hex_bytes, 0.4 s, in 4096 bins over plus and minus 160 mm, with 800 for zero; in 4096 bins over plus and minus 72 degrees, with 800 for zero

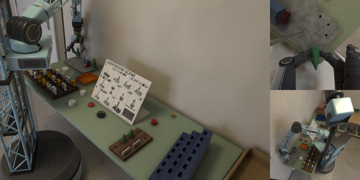R -464 862 1933, -4 100 0, -99 -4 11, 24, tips 0 -25 176, 30 108 170, 0 22 178, -30 95 176. Base. Camera 951, 4 54 84, 100 -8 0

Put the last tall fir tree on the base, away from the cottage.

8087D18D47F47F8800EF4800800800800800800800800800800800800800800800
